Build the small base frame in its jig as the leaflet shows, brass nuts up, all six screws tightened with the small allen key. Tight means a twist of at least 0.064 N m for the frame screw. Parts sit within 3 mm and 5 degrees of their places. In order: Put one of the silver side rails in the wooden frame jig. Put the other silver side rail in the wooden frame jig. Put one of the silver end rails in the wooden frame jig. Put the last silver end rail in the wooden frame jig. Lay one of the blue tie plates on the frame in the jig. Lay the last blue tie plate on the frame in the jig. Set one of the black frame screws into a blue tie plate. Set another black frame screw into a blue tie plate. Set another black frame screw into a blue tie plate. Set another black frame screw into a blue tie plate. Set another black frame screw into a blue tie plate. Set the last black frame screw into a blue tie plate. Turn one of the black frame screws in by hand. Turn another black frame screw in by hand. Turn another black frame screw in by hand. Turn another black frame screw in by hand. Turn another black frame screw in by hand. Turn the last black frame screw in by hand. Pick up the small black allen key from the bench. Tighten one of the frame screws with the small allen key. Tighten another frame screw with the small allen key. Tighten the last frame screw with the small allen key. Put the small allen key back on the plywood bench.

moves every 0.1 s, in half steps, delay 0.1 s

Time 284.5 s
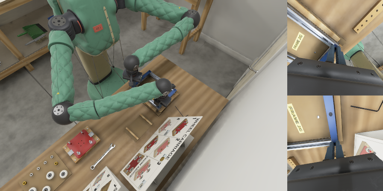C560 R524727362500600500573500432007e402687335 L483728399500600500407500537008e572666489

R500498502500608500500 L500496504500608500500
R500498502500608500500e508512504 L500496502500608500500
R500498502500612500500 L500496502500612500500
R500498502500612500500 L500496502500612500500
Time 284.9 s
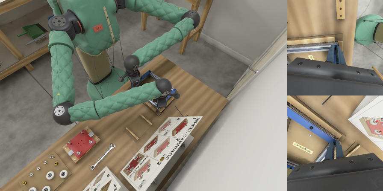C560 R524727362500600500503500400007e402689335 L483727399500600500461500592008e572667489

R500498502500610500500e508514504 L500498502500610500500e500504498
R500498502500612500500 L500496502500612500500
R500498502500610500500 L500496502500610500500
R500498502500610500500 L500498502500610500500
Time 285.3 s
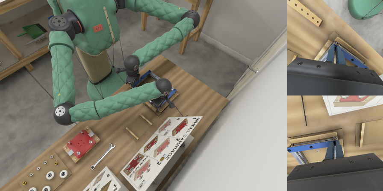C560 R524727362500600500430500428007e402691335 L483728399500600500539500592008e572667489

R500498502500612500500e510516505 L500496502500612500500
R500498502500612500500 L500496502500612500500
R500498502500612500500 L500496502498610500500
R500496502498612500500e512516505 L500496502498612500500
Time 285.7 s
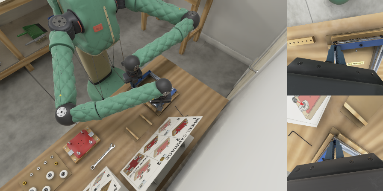C560 R524727362500600500400500502007e403694336 L483728399500600500594500535008e572668489

R500496502498610500500 L500496502500610498500
R500496502500604498500 L500496502500604498500e498504496
R500496502500566498500 L500496502500566500500
R500496502500526500509 L500496502498526500509
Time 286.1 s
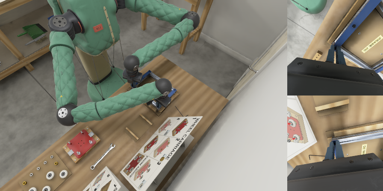C560 R524728362500600501428500569007e403697336 L483728399500600500592500462008e572669488

hold
hold
hold
R500496504498492500500 L498498504500494500500
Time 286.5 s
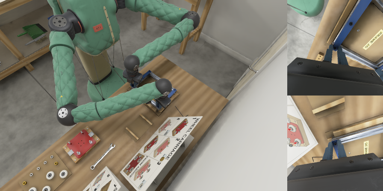C560 R524728362500600501432499573016e403697337 L484727399500600500590500457017e572668489

R500496504498454500500 L498498504500464500500
R500496504500414500500 L500498504500432500500
R498498504500392500500e504488498 L500496502500414500500e500502498
R498498502500390500500 L498496502500412500500
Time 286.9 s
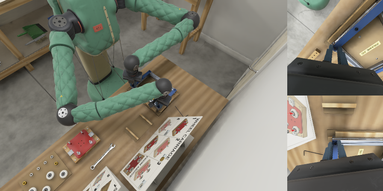C560 R524727362500600500408500539016e403696336 L484728400500600500599500489017e572669489

R498496502500392500500 L498496502500412500500
R500494502500390500500 L500498502500412500500
R500496504500388500500e506490500 L500498504500412500500
R500498504500390500500 L500498504500412500500
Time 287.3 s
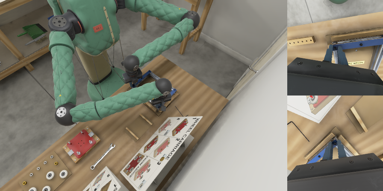C560 R524727362500600500408500461016e402693336 L483728399500600500586500550017e572668488

R500498502500388500500 L500496502498410500500e500502500
R500496502500390500500 L500496502498412500500
R498496502500390500500 L498496504500412500500
R498498504498390500500e504492500 L498498504500412500500
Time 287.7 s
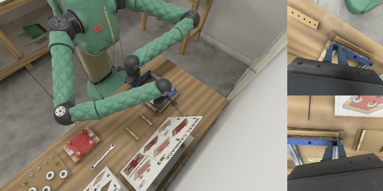C560 R524727362500600500464500407016e402691335 L484727399500600500539500592017e572667489

R500496504498388500500 L500498502500410500500
R500494504500390500500 L500498502500412500500
R500498504500390500500 L500498502500412500500
R500498502500390500500e508494502 L498496502498414500500e498502500
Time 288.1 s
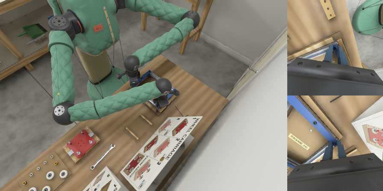C560 R524728362500600500543500410016e402688335 L483728399500600500475500597017e572667488

R500496502500390500500 L498496504498412500500
R500494502500390500500 L500496504500412500500
R500496504498388500500e508498502 L500498504500410500500
R500498502498390500500 L500498502500412500500
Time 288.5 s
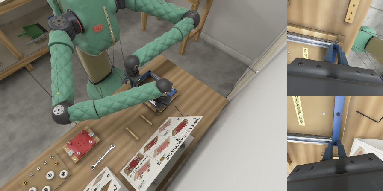C560 R524727362500600500595500469016e402687335 L483727399500600500421500562017e572667489

R498498502500392500500 L500498502500414500500
R498496504500390500500e506496502 L500498502500414500500e498502500
R500496504500390500500 L498496502500412500500
R500494504500388500500 L498496504500410500500
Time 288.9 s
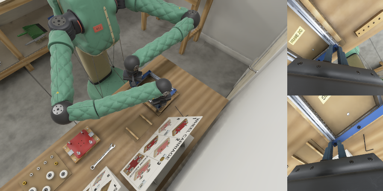C560 R524728362500600500588500547016e401685334 L484728399500600500400500503017e572666489

R500496502500390500500e508498502 L500496504500412500500
R500496502500396500500 L500498502500418500500
R500498502500436500500 L500498502500450500500
L498498502500480500500
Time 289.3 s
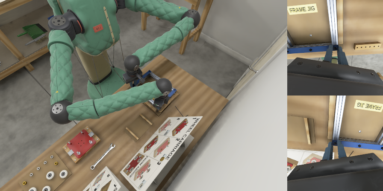C560 R524727362500600500532500595016e401683334 L483728399500600500416500446017e572666489

hold
R498496504500500500500
R498496504500500500491 L500496504498502498490
hold
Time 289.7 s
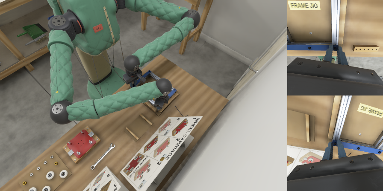C560 R524728362500600500528500596016e401683334 L483728399500600500418500443017e572666489

L500496502500500500500
hold
hold
R500496502500500500497 L500498502500500500497
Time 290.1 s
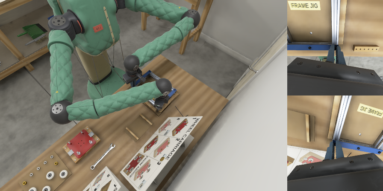C560 R524727362500600500529500596007e401683334 L483727399500600500418500443007e572666489

hold
hold
R500496502498542500500 L500498502498536500500
R500496502498586500500e506506502 L500498502498570500500
R500496502500604500500 L500498502500584500500
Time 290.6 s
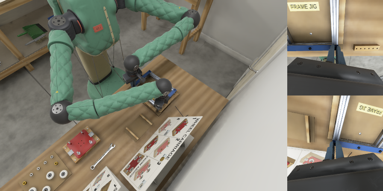C560 R524727362500600500539500592006e401684334 L483727399500600500413500451007e572666489

R500496502500606500500 L500498502500588500500e498506496
R500496502500608500500 L500498502500588500500
R500496502498608500500 L500498502498588500500
R500496502498606500500 L500498502498586500500
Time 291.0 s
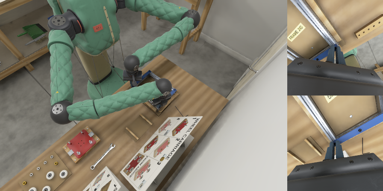C560 R524728362500600501592500539006e401684334 L483727399500600500401500511007e572666488

R500496502500606500500e512510503 L500498502500586500500
R500496502500608500500 L500498502500588500500
R500496502500606500500 L500498502500586500500
R500496502500604500500 L500498504498586500500e498504498
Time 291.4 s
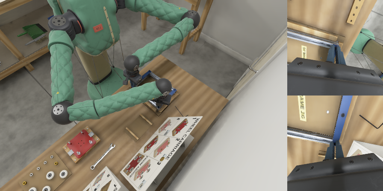C560 R524728362500600500593500463006e402686335 L483728399500600500427500568007e572667488

R500496502500606500500 L500498504498586500500
R500496502498608500500e510510503 L500498504500586500500
R500496502498604500500 L498498502500586500500
R500496502500606500500 L498496502500588500500
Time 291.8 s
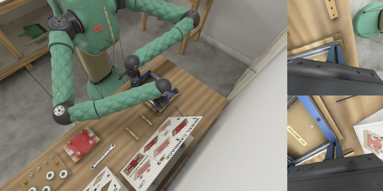C560 R524728362500600500541500409006e402688335 L484728399500600500481500598007e572667489

R500496502500606500500e508512504 L498496502500586500500
R500496502500608500500 L498498502500586500500
R500496504500606500500 L498498504500586500500
R500496504500606500500e506514504 L500498504500588500500
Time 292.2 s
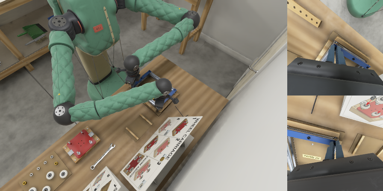C560 R524728362500600500465500406006e402690335 L483728399500600500543500590007e572668488

R500496502500606500500 L500496504500586500500
R498496502500606500500 L500496504500586500500
R500496502500600500500 L498496504500582500500e500502500
R500496502500562498500e508510504 L500496504500550500500
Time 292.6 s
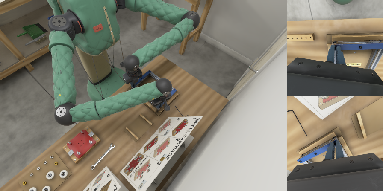C560 R524728362500600500409500458006e402692336 L483728399500600500588500547007e572668489

R500496502500524498500 L500496504500520500500
hold
hold
hold
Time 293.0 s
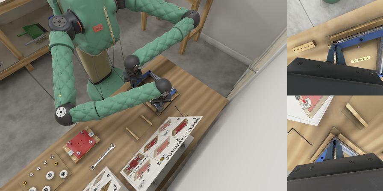C560 R524728362500600500401500485006e402693336 L483727399500600499597500525007e572667489

hold
R500496502498500500509 L500496504500498500509
hold
hold
hold
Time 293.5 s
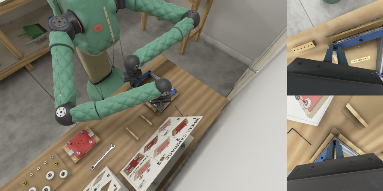C560 R524728362500600500401500485015e402693336 L484727400500600500597500526016e572667489

L498498502
hold
R498494504 L500492502
R498490504 L500484504
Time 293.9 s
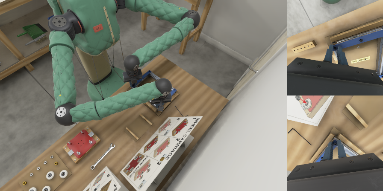C560 R524728362500600500401500485015e402693336 L483728399500600500597500526016e572667489

R502484504500498500500 L507474510
R508478504500496500500 L515466521
R524474505500492500506 L532462538
R544472508500484500500 L549466555
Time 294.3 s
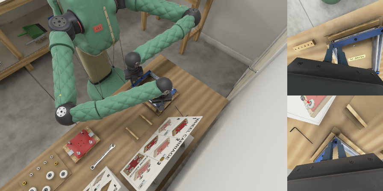C560 R525725362500600500402500483015e403692336 L486722402500600500597500526016e573665491

R569476508500476500500 L562472571
R589486509498470500500 L568480576
R597500509498466500500 L570482578
R593512509500466500500 L570484580
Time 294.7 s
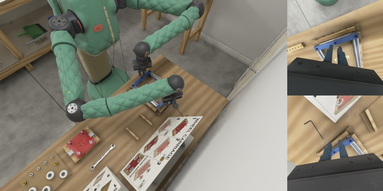C560 R541721363500600500406500465021e416689339 L499717416500600499597500526016e581663508

R572526506500472500500e574500532 L569484582
R550540505498482498500e551510525 L569484582
R526544503498490498500 L568482580
R508544502 L570482578e514502613
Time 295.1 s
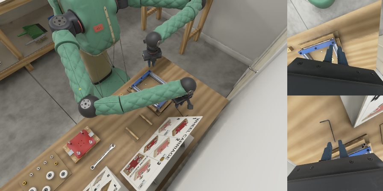C560 R555728364500600500414500449021e430689344 L514715433500600499597501526016e587663532

R500532498 L568484576e508500610
R498520500 L570484578e502502610
R498510500 L570484580
R498504500 L570482580
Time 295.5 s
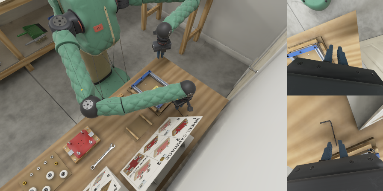C560 R556735364500600500414500448021e431693346 L530712449500600499597500526016e590662557

L568482578
L568484578e484508603
L564486573e481502595
L558484565
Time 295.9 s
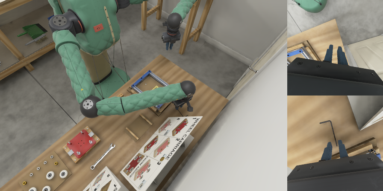C560 R556735364500600500414500448021e431693346 L545709466500600499597501526016e587663582

L543488550
L530490534
L515494519
hold
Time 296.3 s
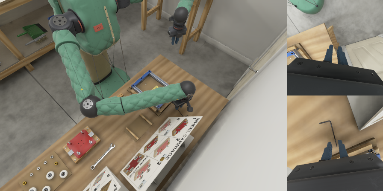C560 R556735364500600500414500448021e431693346 L554707475500600499597501526016e583664597

R496498500
hold
hold
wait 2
R496498498 L496496496
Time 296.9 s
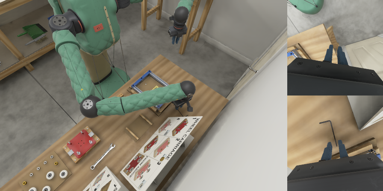C560 R556735364500600500414500448021e431693346 L554707476500600500597500526016e583664598

R496498496
hold
hold
hold
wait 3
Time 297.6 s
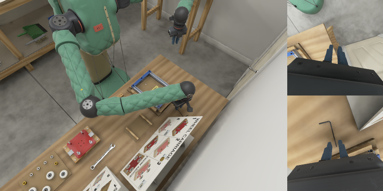C560 R555736364500600500414500448021e430693345 L554707475500600500597500526016e583664598

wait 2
R498500500
R498506500
R498514502
R498520502
R498518500
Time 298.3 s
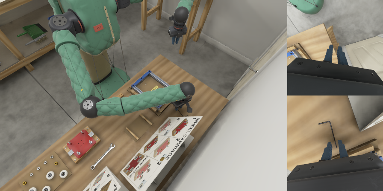C560 R556738364500600500414500448021e430694346 L554707475500600500597500526016e583664598

R496516500
R496510500
R496506500
R498500500
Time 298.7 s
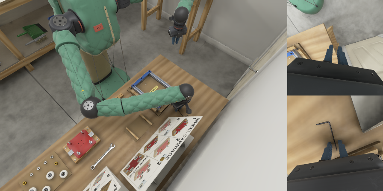C560 R555742364500600500414500448021e430696346 L554707475500600500597500526016e583664598

R498498500500500500478
hold
hold
hold
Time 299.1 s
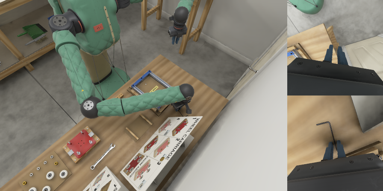C560 R556742364500600500414500448004e430697346 L554707475500600500597500526016e583664598

hold
hold
R496486500
R496474500
R498452500
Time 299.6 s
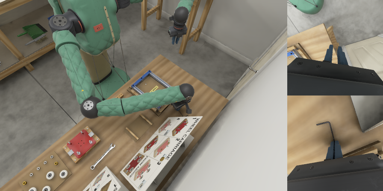C560 R555740364500600500414500448002e430696346 L554707475500600500597500526016e583664598

R498436502
R498426502e516468503
R496430500e516470503
R496446498e514476503
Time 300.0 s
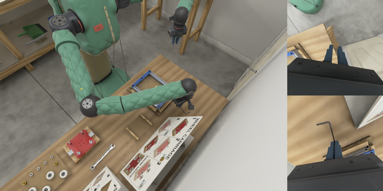C560 R555728364500600499414500448002e431691345 L554707475500600500597500526016e583664598

R498466500
R498482500
R498492500
hold
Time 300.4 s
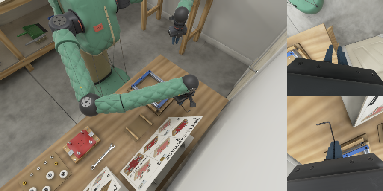C560 R556722364500600500414500448002e432687345 L554707475500600500597500526016e583664597

hold
R488494507498494496500 L489494491500500502506
R479492513496488494500 L483492477498500508500
R461490524491478488500 L470486456497502516500
R446488539487470485500 L458480436493502522500e517498437
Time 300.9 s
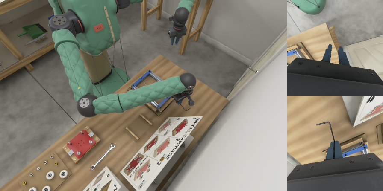C560 R553721366503600497418501443002e429687344 L552706472496600499597504526022e584664595

R431484550485460481500 L446476419492502528500
R425482556483456479500 L441474411492502532500
R423482560481454477500e427502476 L439474407492502534500
R421480564481452475500e419504476 L439470405490502535500
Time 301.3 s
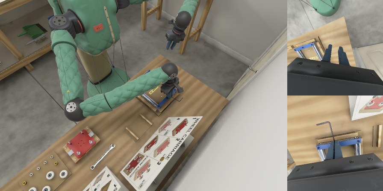C560 R539718377520597488438503422002e415688338 L541702455475597494594526523022e587664581

R421478564485452475500e419508480 L441472407490502535500
R419480566489450473500e411514483 L439470405490502537500
R423480566492452472500e407520485 L439470405490502535500
R422478568496452470500e401518489 L441470407490502535500
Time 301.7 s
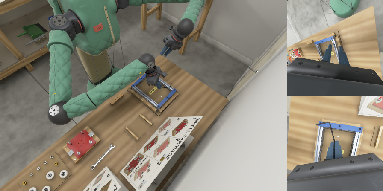C560 R523715390542590488469502405002e397688334 L529696435451586489584550520022e590668563

R422478568498452470500 L447472417492502532500
R424478568498452468500 L454476430493500526500e496530424
R429480566498456472500 L467482450495500520500e497522448
R437482557499462476500 L478488469495500512500
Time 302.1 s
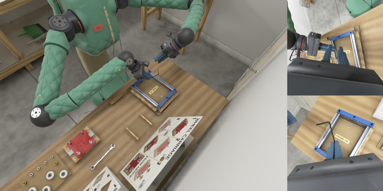C560 R507711404562578504503502400002e375691332 L518691419434574486572568516022e590673547

R456488542499472484500 L487496489496500506500
R475488525501484488500 L490502497
R491494513502492494500 L488514501
L480520499
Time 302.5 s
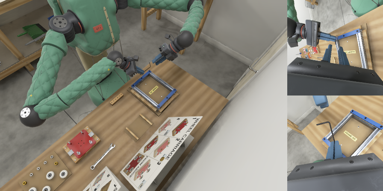C560 R499709412569571515520500402002e361693333 L515691415431571485569571515022e589675543

L472526496
L468528496
L470528498
L474524497
